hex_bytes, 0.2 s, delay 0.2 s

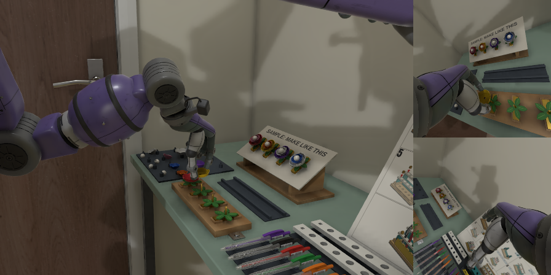R 192 -33 467, 0 100 0, 65 0 76, 96, tips 15 -12 123, 21 106 124, 4 106 125, -13 107 122. L -9 273 723, 1 100 0, -49 1 -87, 22, tips 15 -20 125, 15 -71 125, 7 -44 73, -10 -40 64. Base. Camera 339, 0 27 96, 100 -1 0

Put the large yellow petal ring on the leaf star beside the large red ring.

80080080080080080000080080080080080080080080080080080080080280680F800800800CB6800800800800800800800800800800800800800800800
